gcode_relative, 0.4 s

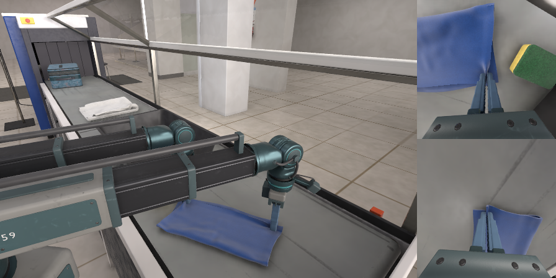R 386 -723 20, 0 0 -100, -96 28 0, 3. L 465 -450 20, 0 -1 -100, 28 96 -1, 4. Camera -139 -611 529, 90 13 -42, 13 -99 -1

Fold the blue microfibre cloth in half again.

T1 G91 G1 X0.4 Y0.2 Z27.4 A0.1 B0.1 C0.0 S0.2
T2 G91 G1 X0.7 Y0.2 Z28.1 A0.0 B0.0 C0.0 S0.0
